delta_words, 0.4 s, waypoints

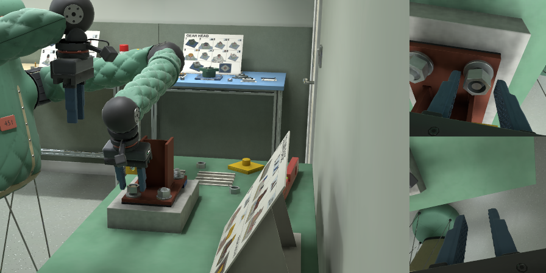R -264 266 1222, 0 100 0, -15 0 -99, 28. L -177 500 1465, 9 95 30, -97 1 25, 44. Camera 602, 0 24 97, 100 -2 0

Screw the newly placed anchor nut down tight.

R right 1 L right 2 ccw 27
